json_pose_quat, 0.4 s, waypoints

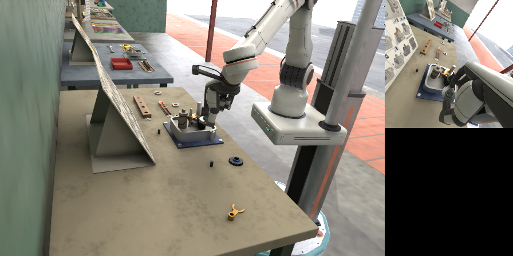R 491 240 109, 12 -2 -99, -11 -99 1, 26, tips 24 34 155, 24 99 156, 9 64 89, -14 60 80, -31 59 73. Base. Camera 723 1123 534, -18 -87 -45, -98 16 9
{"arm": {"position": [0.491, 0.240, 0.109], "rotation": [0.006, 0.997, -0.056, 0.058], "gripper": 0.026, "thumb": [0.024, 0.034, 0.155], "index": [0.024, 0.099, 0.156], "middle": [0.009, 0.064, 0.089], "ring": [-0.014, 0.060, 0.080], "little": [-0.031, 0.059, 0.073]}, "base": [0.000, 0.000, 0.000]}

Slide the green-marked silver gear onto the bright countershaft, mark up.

{"arm": {"position": [0.492, 0.197, 0.144], "rotation": [-0.008, 0.984, 0.167, 0.062], "gripper": 0.011, "thumb": [0.025, 0.052, 0.148], "index": [0.026, 0.082, 0.149], "ring": [-0.014, 0.061, 0.080], "little": [-0.030, 0.059, 0.073]}}
